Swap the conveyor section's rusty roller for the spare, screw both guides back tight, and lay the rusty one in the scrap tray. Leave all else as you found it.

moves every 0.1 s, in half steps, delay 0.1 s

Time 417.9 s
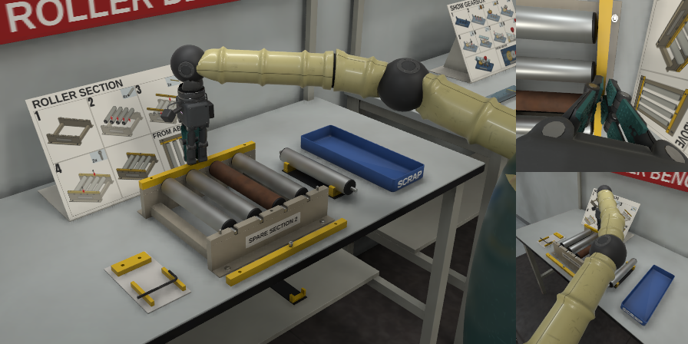C528 R465665591500600500446500584009e583614572

R510498491500394500500e513502517
R511498493500394500500e513504517
R511498495499394498500e512504513
R512498497499394498500e509504512
R512498499500394500500e513506517
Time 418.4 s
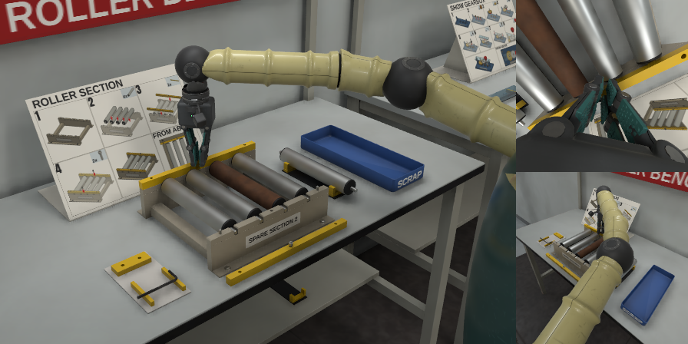C528 R467665589500600500400500500009e587615577

R511498501500394500500e510510516
R511498503499394498500
R510498506499396498500
R508498506499398498500e506508507
R505498505499418498500e501512504
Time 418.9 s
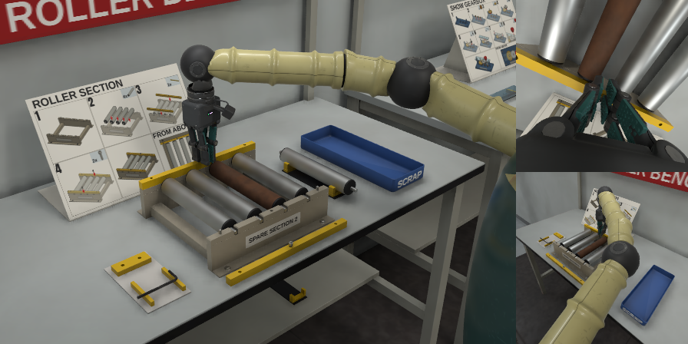C528 R470665591500600500445500417009e590616581

R502498501499458498500
R502498499500488500500
hold
hold
R501498498500500500515
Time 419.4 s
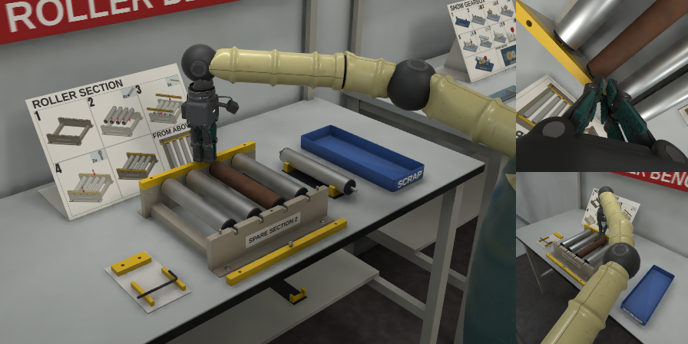C528 R470665592500600500471500404009e590617582

R501498498500500500509
hold
hold
R498502499500520500500
R496500493500560500500
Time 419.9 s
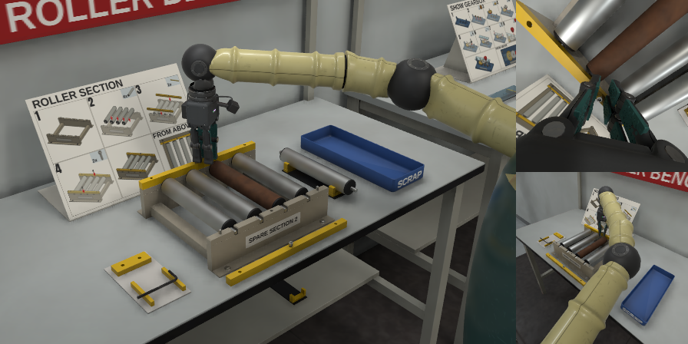C528 R471665591500600500469500405018e590617582

R495500491500592500500
R494498491500602500500
R492498494500602500500
R490498494500604500500e488494485
R489500497500608500500e488500485
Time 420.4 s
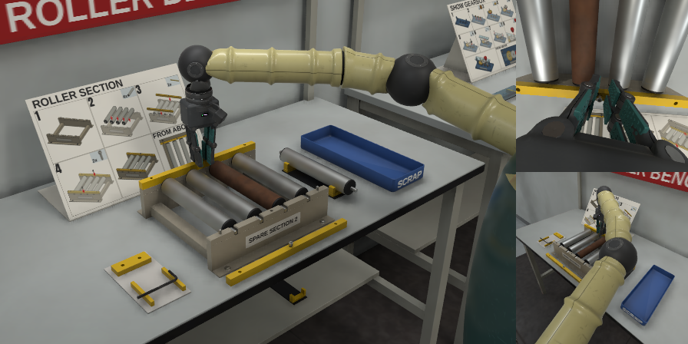C528 R469665589500600500408500461018e589613579

R487500499500608500500e485498481
R488500501500606500500e487494481
R490498503500606500500e487494483
R491498505500608500500e490496484
R492500508500608500500e490498486
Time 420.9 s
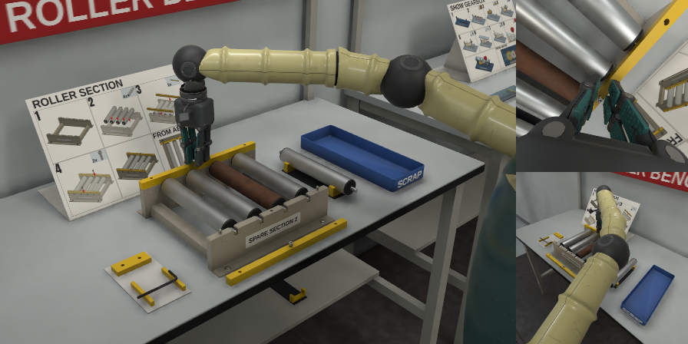C528 R465665589500600500417500556018e585613574

R492500510500608500500e490500486
R496500509500606500500e493498489
R499500511502606499500e495496491
R501498510500608500500e498492494
R501498512500608500500e499494496
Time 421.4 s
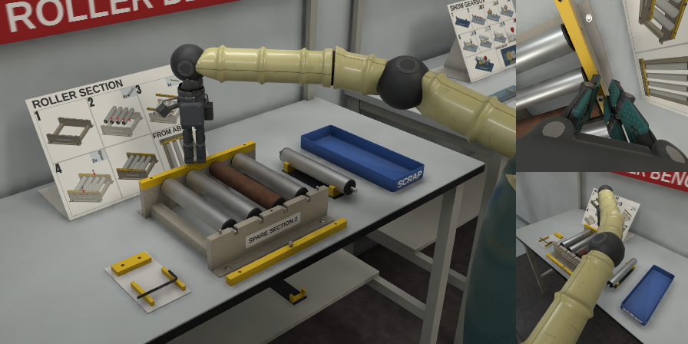C528 R464665592500600500504500600018e583612571

R503498512500606500500e501492498
R506500509500604500500e505490503
R508498506500604500500e510488506
R510498508500602500500e510486508
R511500503500602500500e510484508
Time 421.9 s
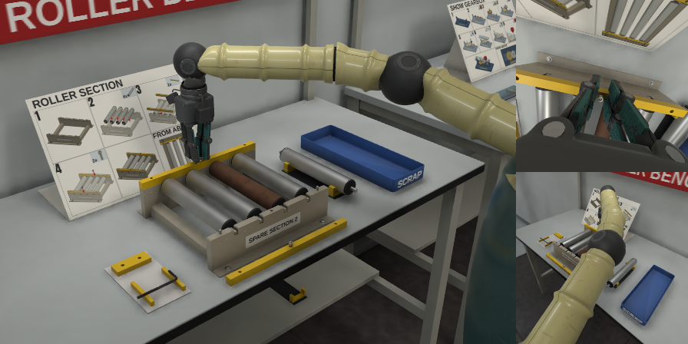C528 R466665595500600500585500552018e583610571

R511500501500602500500e512480505
R511498501500602500500e514480505
R512498499500604500500e512478505
R512500497500604500500e511478503
R511500493500602500500e510476499
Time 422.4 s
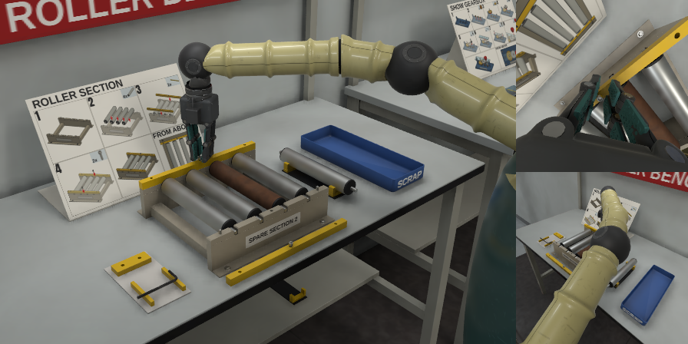C528 R469665595500600500591500460018e587604572

R508498492500602500500e507476496
R506498492500582500500e505480495
R503498495500544500500
hold
hold
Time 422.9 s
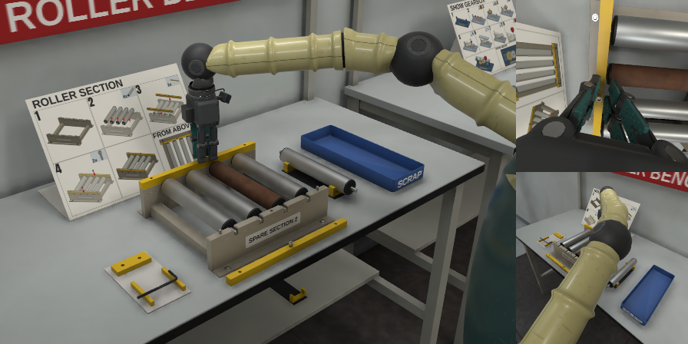C528 R470665594500600501546500411018e588599572

R500500500500498500482
hold
hold
hold
R499500498498496501500
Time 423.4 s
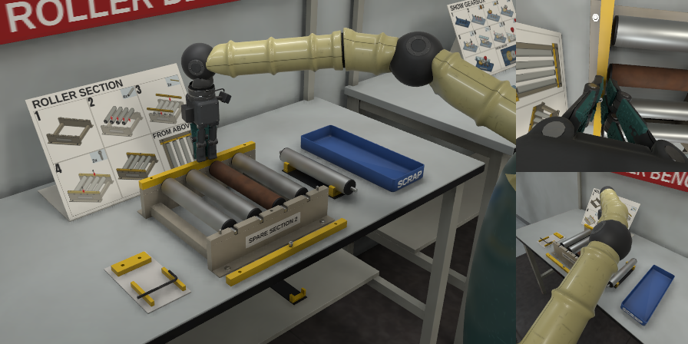C528 R470665594500600501547501412009e588599571

R498500501498462501500e501530518
R495500503500422500500e500544523
R493500504500402500500
R490500503500398500500
R490500501500396500500e487526499
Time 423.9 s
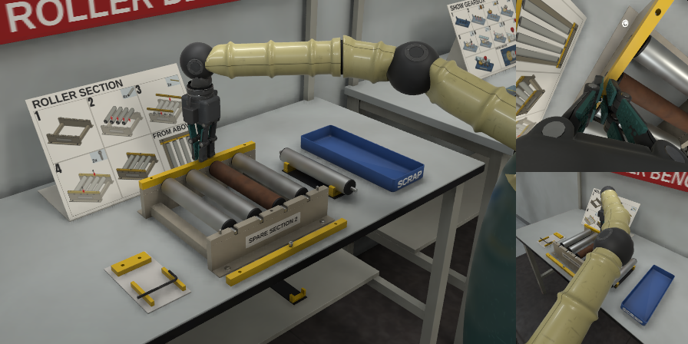C528 R469665595500600501587500450009e588605574

R489500499500396500500e487526499
R489500497500396500500e488520495
R490502494500396500500e488516493
R490502492500398500500e488516493
R491502490498398501500e488516495
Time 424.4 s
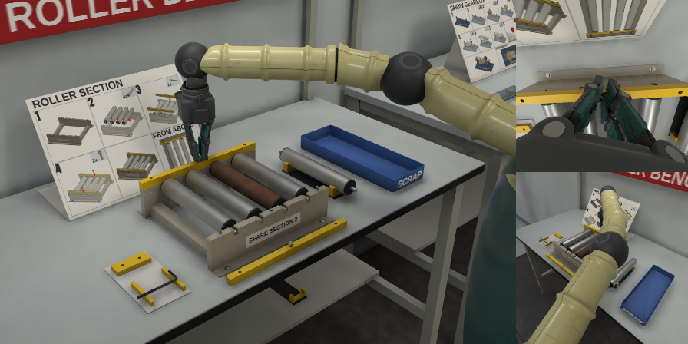C528 R466665595500600501591500542009e585611573

R493502489500396500500e491512496
R494502487500396500500e493508498
R496502485499394498500e495510497
R498502484498392499500e498512501
R500502484498392499500e503510503
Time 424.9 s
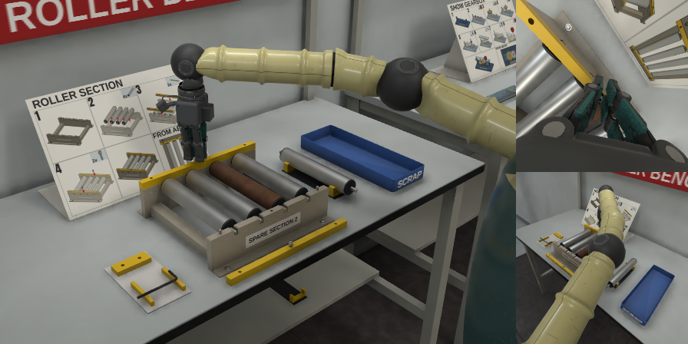C528 R464665593500600501516499599009e583613571

R502502485498394501500e509504510
R505502486498394501500e509502512
R507502486500392500500e510504516
R509502487500392500500e511504518
R510502489498392499500e514506515
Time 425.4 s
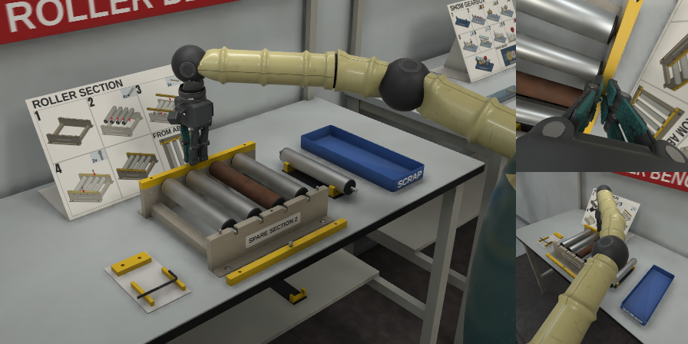C528 R465665590500600501426499567009e584614574

R511502493498392499500e510506514
R511502495498392499500e514506515
R512502497500394500500e513510519
R512502499500392500500e511508518
R513502501498392499500e512510515
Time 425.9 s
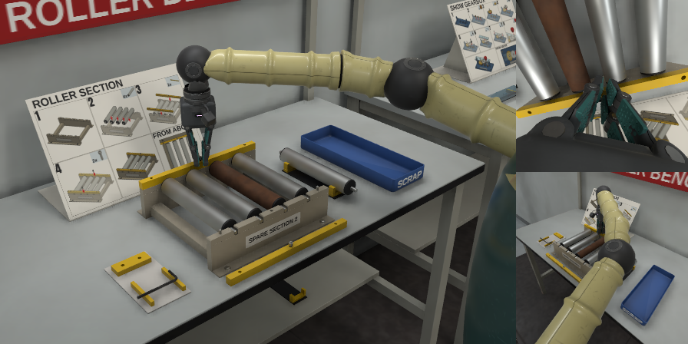C528 R468665589500600501403500475009e588615578

R511502503499394498500e509506512
R509502504500402500500e507506512
R506502500499436498500e503508505
R502502499499474498500
R501502496
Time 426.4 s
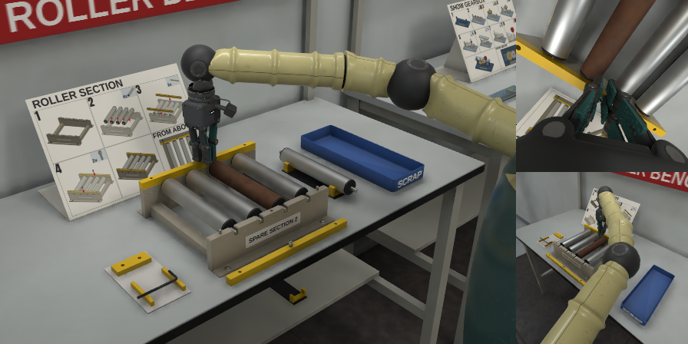C528 R470665591500600500448500415009e590617581

hold
R501502496498498501519
hold
hold
hold
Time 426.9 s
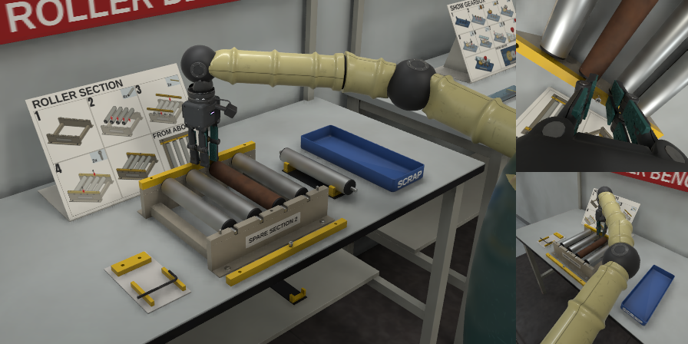C528 R470665590500600500449500414028e590617582

R501500502500502500500
R500500500500518500500
R498500501500540500500
R496500501500568500500
R495500503500590500500e494496491
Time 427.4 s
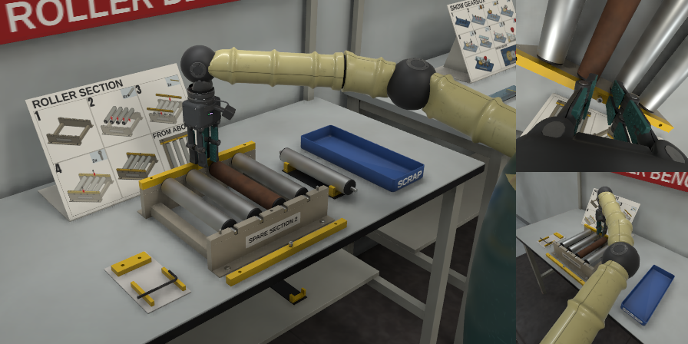C528 R470666590500600500432500426028e590617581

R495498503500600500500
R497498503500602500500e494494493
R497498503500602500500
R494500502500602500500e494498491
R494500502500602500500
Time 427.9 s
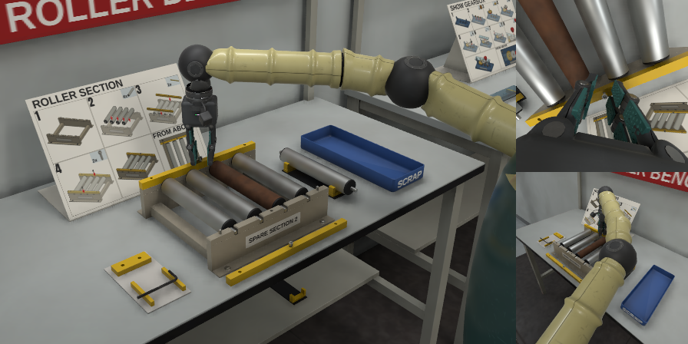C528 R469665591500600500401500511028e588615579

R494500502500600500500
R497498503500584500500e494496493
R499498502500560500500
R499500502500534500500
R500500500
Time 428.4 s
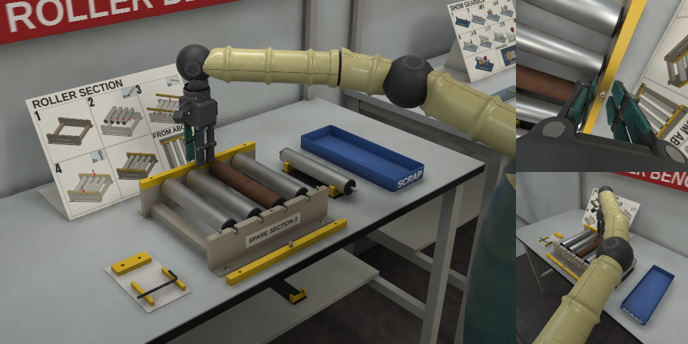C528 R467665592500600500432500573028e587614577

R500502500
R501504502
R500508500
R500510500
R500508500
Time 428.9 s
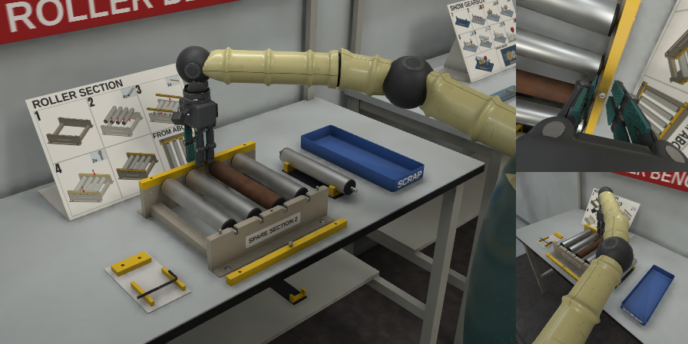C528 R467667592500600500436500577028e587614577

R500506500
hold
hold
hold
R502500499500500500472
hold
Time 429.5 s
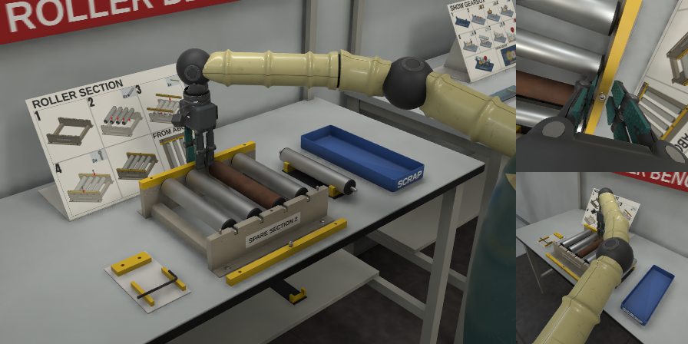C528 R467668592500600500436500577028e587615577

hold
R499500498
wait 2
R499498498
R501496498
R501492498
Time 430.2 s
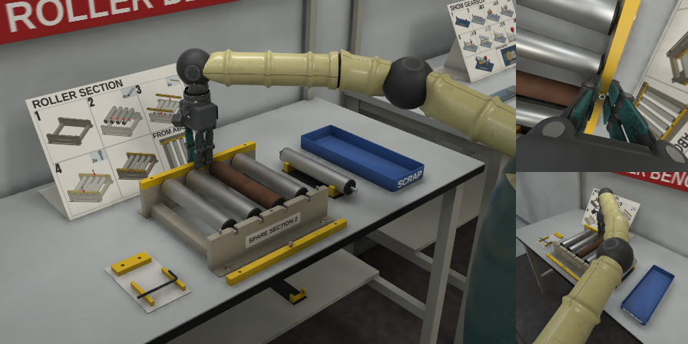C528 R467668592500600500436500577016e587615577

R501486498
R501480498
R501476498
R501476498
R500480500
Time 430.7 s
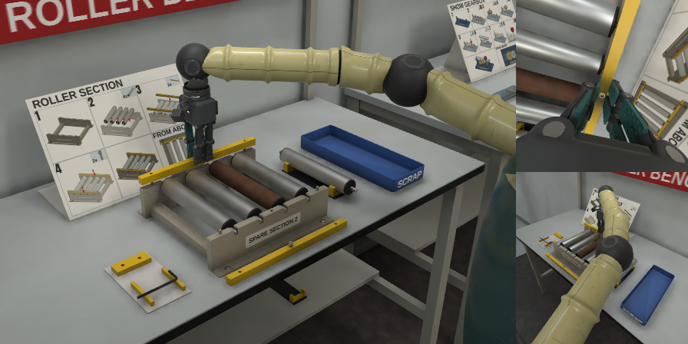C528 R467664592500600500436500577016e587613576

R500488500
R500494500
hold
hold
hold
Re501508502
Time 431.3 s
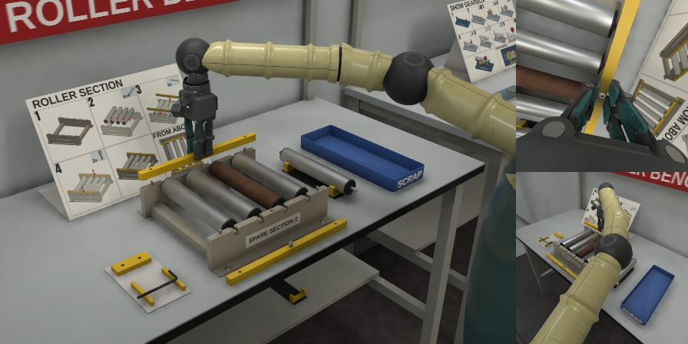C528 R467662592500600500436500577016e586611575

R503498503 B500500502
R504500507 B500500504
R506498507500502500500 B500500506
R508498508 B500500508
R512498513500502500500 B500500510
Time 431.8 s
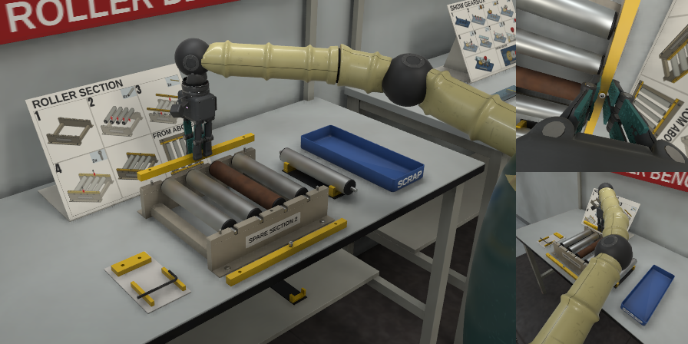C528 R467662591500600500436500576016e586612576

R513498519500504500500 B500500512
R516500523500504500500 B500500514
R521500525500504500500 B500500515
R527498532500504500500 B500500517
R531498537500506500500 B500500518
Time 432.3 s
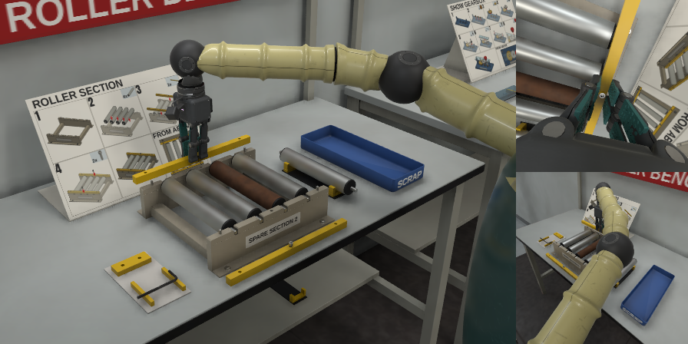C528 R464662588500600500434500575016e584611578

R531498539500506500500e528500534 B500500519
R532498541499508498500e532502533 B500500521
R535500545499508498500e534500534 B500500522
R538500548500508500500e535494538 B500500523
R541498551500508500500e540494541 B500500523
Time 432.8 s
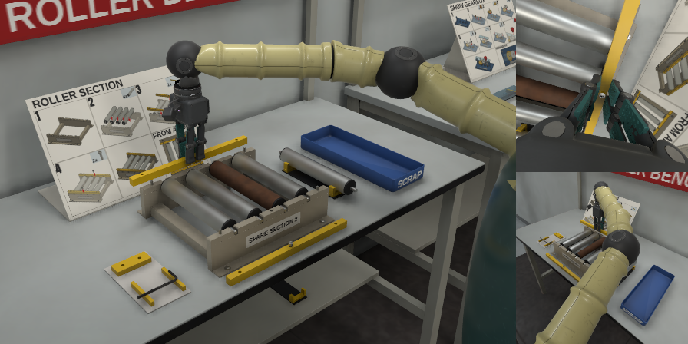C528 R463662586500600500434500575016e583610583

R542496555500508500500e542494541 B500500524
R544498557500508500500e542496542 B500500524
R544500557499510498500e542496541 B500500524
R545498558499510498500e544494540 B500500524
R544498557500510500500e544496542 B500500524
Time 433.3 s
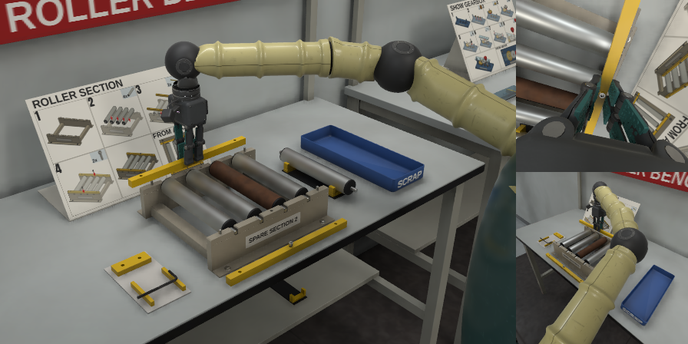C528 R462662585500600500433500574016e582609589

R544498557500510500500 B500500524
R543498559500510500500 B500500523
R542498557500508500500 B500500522
R544498555500508500500e544500542 B500500521
R541498553499508498500 B500500520
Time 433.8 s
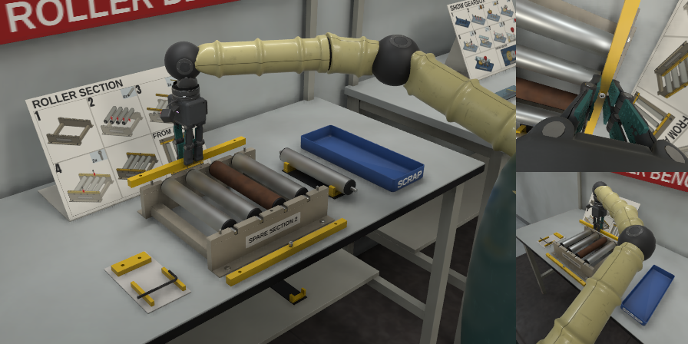C528 R462662585500600500433500574016e582607595

R539500552499508498500 B500500519
R536498548500508500500 B500500517
R537498544500508500500e540500533 B500500516
R534498543500508500500e535502530 B500500514
R529500540500506500500e530502527 B500500512
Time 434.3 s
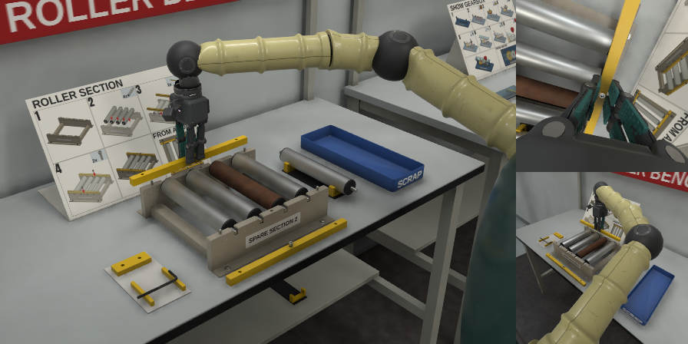C528 R463662586500600500434500575016e583606600

R526498535500506500500 B500500511
R524498529 B500500509
R521500523499504498500 B500500506
R516500523 B500500504
R513498519500504500500
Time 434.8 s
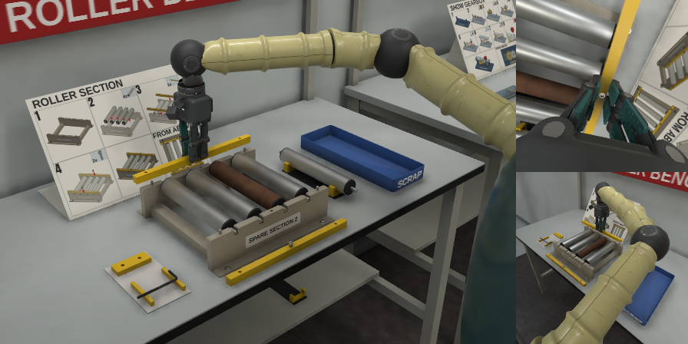C528 R465662589500600500435500576016e584606604

R509498512
R508498508
R505498505
R503498503
R502498501
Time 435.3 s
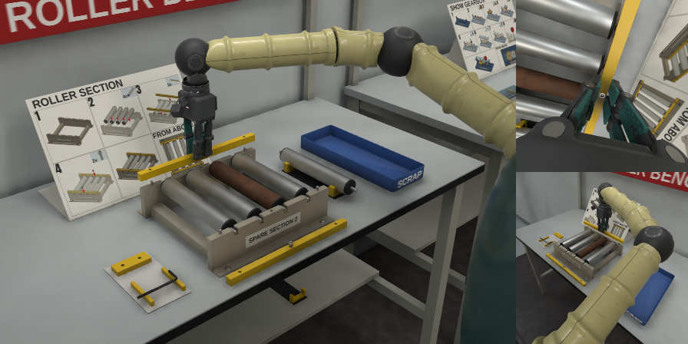C528 R467662592500600500436500577016e587605606

hold
hold
hold
R499488496500502500500
R497478490500506500500
R491480467500522500500
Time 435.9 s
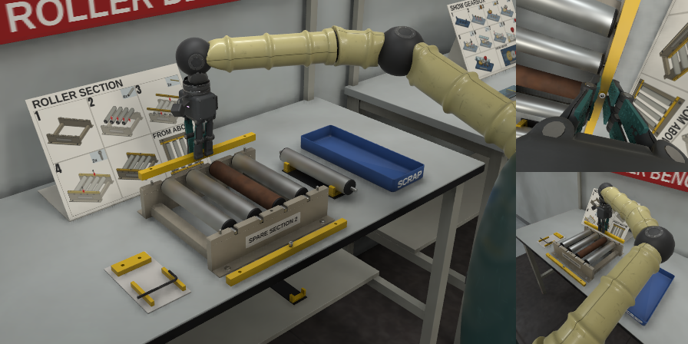C528 R467661592500600500436500577016e587605606

R484488442500542500500e479484477
R480496425502554499500e476484471
R480500418500558500500e471484468
R480498416500560500500e470482465
R478496417500560500500e469480461
